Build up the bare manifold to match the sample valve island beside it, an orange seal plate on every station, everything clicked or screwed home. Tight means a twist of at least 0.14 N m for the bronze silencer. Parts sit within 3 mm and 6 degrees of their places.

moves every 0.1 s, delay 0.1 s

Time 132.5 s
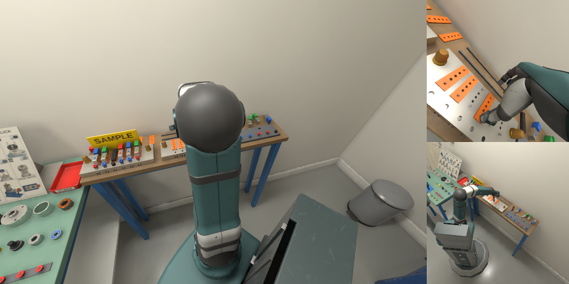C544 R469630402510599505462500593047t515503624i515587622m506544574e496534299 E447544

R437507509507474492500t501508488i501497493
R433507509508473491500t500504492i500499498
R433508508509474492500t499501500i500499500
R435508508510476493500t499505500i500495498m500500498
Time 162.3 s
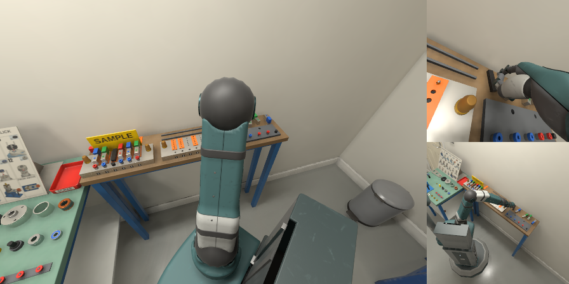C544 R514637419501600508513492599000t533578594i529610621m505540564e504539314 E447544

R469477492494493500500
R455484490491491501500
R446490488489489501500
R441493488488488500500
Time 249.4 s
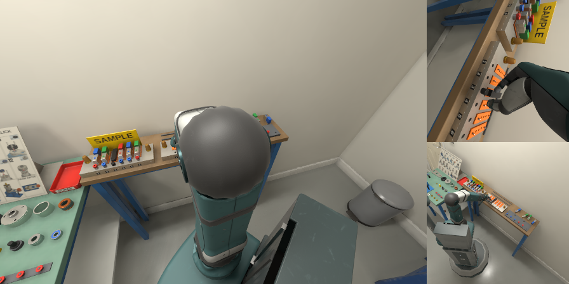C544 R470632385538570560408521534010t515530624i515566625m506543569e501533281 E447544

Rm500500502
Rm500500502
Rm500500502
Rt500499501i500502501m500500503
Rt500490502i500512503m499501513
Rt500476502i503526502m498509532
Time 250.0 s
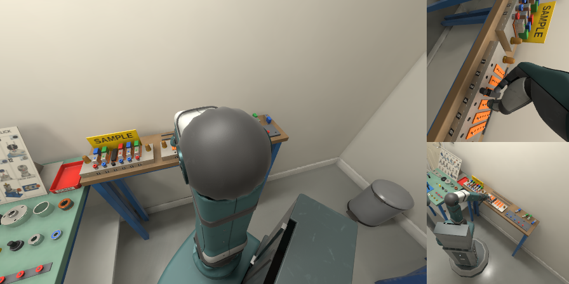C544 R470632385538570560408521534010t515529624i515565625m506543572e501533281 E447544

Rt500466499i507533499m497543548
Rt500468497i506527497m498558539
Ri506516497m502546519
Rm503525502
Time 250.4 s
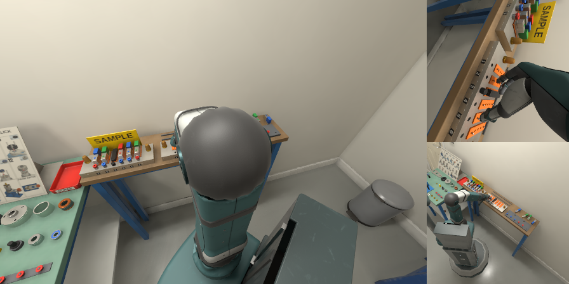C544 R470632385538570560408521534077t515497625i521599626m503578623e501533281 E447544

Rm502511499
hold
hold
R504493501500502501500t500511501i500486501m500488500
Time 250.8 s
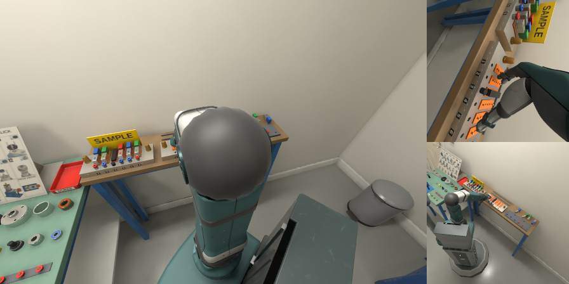C544 R470632385538570560408521534096t515488623i524605624m506605625e501533281 E447544

R510487501499505502500
R523490502497512505500t500514501i500488500m500488500
R536497504495520508500t500512500i500490500m500488500
R551502507494528512500t500512500i500489500m500488500
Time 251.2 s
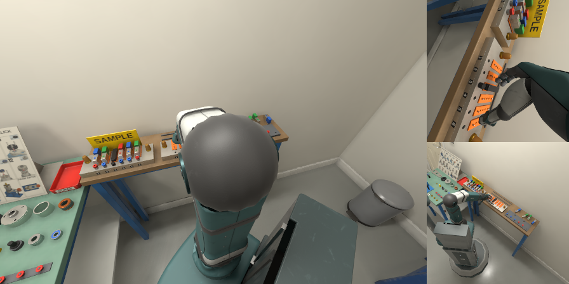C544 R474628385540573556411518541078t515500624i524591625m506593625e502533278 E447544

R562503508494534514500t500512500i500489500m500488500
R568503510495537515500t500511500i500489500m500488500
R571503513496538516500t500510500i500488500m500488500
R573504517497539516500t500509500i500493500m500489500
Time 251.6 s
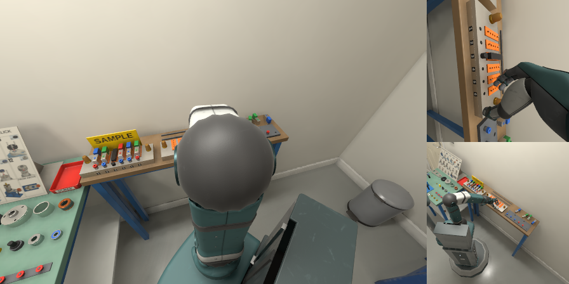C544 R497630387543585530435507575049t515514625i524578626m506578625e501533278 E447544

R573504521498538516500t500509500i500494500m500495500
R572504526499537516500t500503500m500497500
R571504529500535516500t500504500
R569505532501533515500t500504499i500497499m500497499
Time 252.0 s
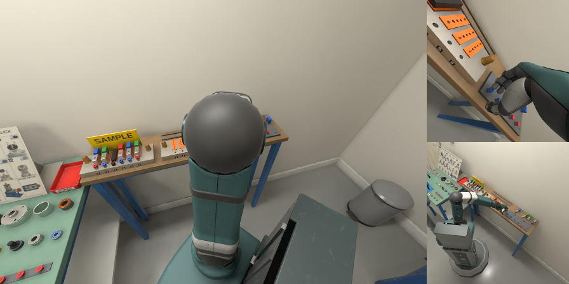C544 R524632395530595505482500598030t515524625i524569626m506569625e502533291 E447544

R566505534502531514500t500501500i500499500m501500500
R560504532503527513500t500501500
R551504527503523511500t500499500
R539503520503517508500
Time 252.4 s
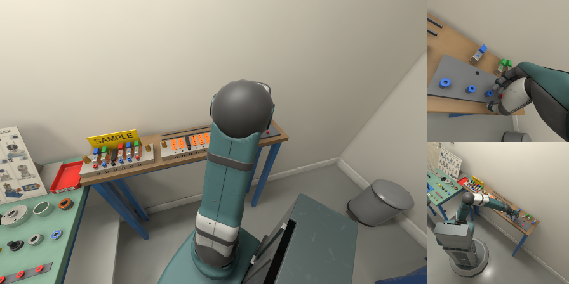C544 R549634408509600498526500597027t515526624i524567626m507568625e511538309 E447544

R527502513502511505500
R515501507501506502500
hold
hold
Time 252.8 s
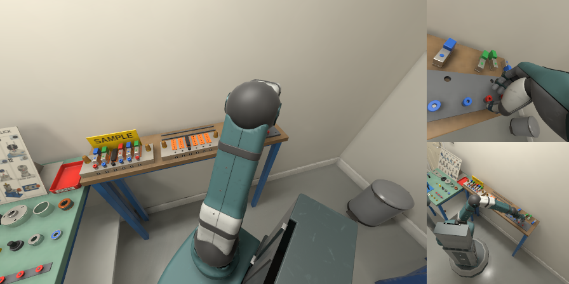C544 R560635414500600499543501590027t515526624i524568626m507568625e517541316 E447544

hold
R501506500501500500500
R501513500
R500516500501500500500
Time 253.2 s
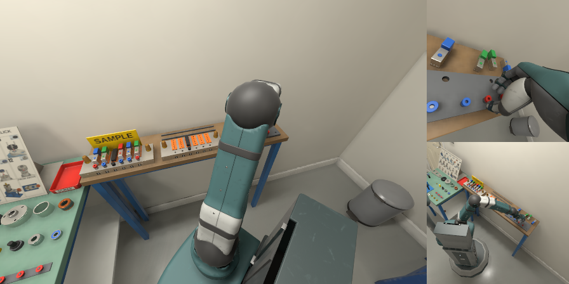C544 R560636414500600500544500590027t515525624i524567626m507568625e517542317 E447544

R500514499
hold
R500502500
hold
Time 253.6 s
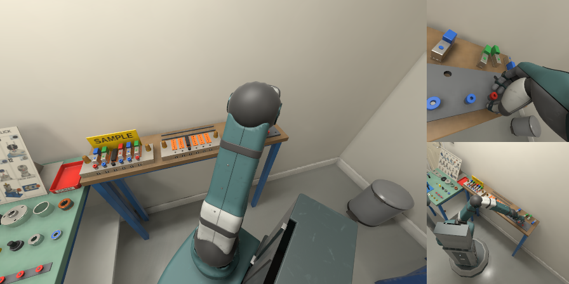C544 R561641414500600500544500590027t515525624i524567626m507568625e518543319 E447544

Rt500505500i500494500m500495500
hold
Ri500494500m500495500
Rt500504500i500494500m500495500
Ri500494500m500495500
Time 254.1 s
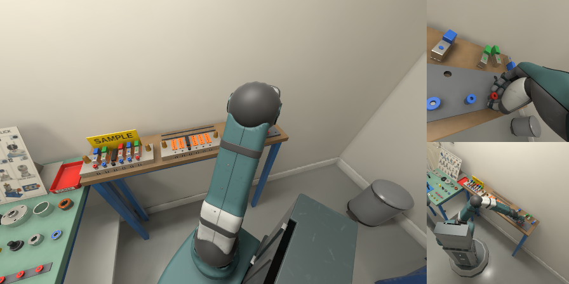C544 R561641414500600500544499590018t515530624i524562626m507563625e518543319 E447544

Rt500504500i500494499m500495500
Rt500504500i500495499m500495500
Rt500499500i500499499m500495500
Rt500502499i499498499m499499499
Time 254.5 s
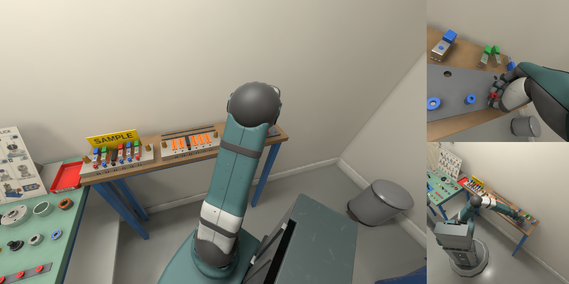C544 R561641414500600501544499590010t515532625i524557626m507558626e518543319 E447544

Rt501507498i499497499m499498498
Rt501510497i499496499
Rt501509498
Rm500497499
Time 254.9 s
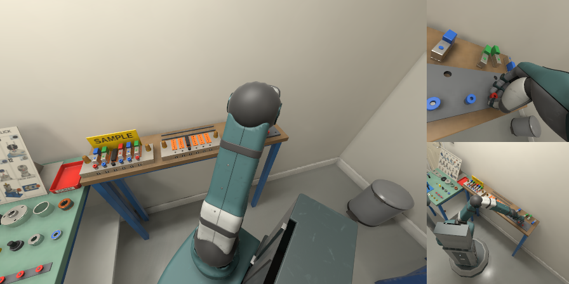C544 R561641414500600500544499590009t515533624i524557626m506557625e518543319 E447544

Ri499495498
hold
hold
R499486499
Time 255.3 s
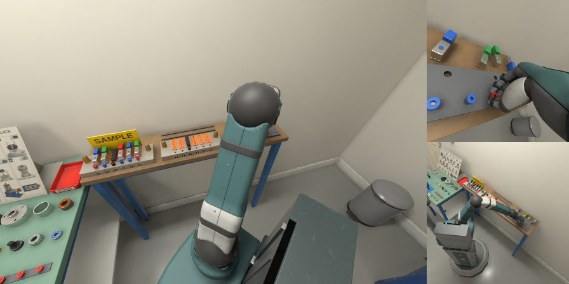C544 R561641414500600500544499590008t515533624i524556625m506557625e518543319 E447544

R495473498t500506498i499496499m500498499
R481469493500497500500
R465477488500494500500
R449487484500492500500t500505499
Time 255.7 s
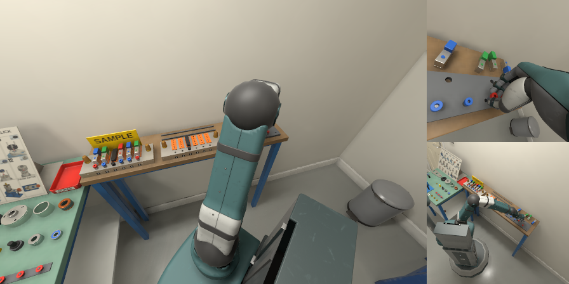C544 R557633413500600501542499591009t515533624i524557626m506557625e515540314 E447544

R440495480500490500500
R434499478499488500500t500507498m500497499
R431500478499487500500t500509498i499495499
R430501478500486501500
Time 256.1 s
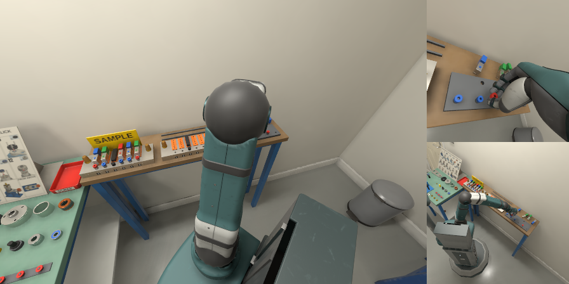C544 R535629405501600501529499596009t515533624i524556626m506557625e506535302 E447544

R430501478500485501500i499495498
R434500480499485501500
R442501483499487501500
R458505488500491501500
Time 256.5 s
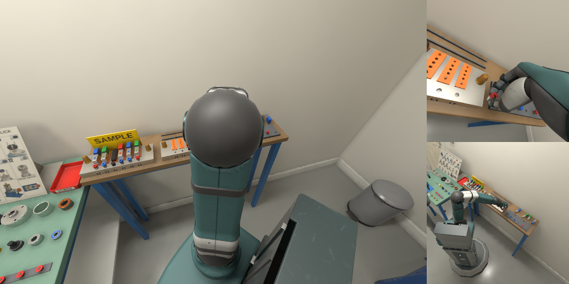C544 R508629396501600501509499600008t514533624i524556626m506557625e501533290 E447544

R472509493500494501500
R484509497
R493506499t501505499i499496499
hold
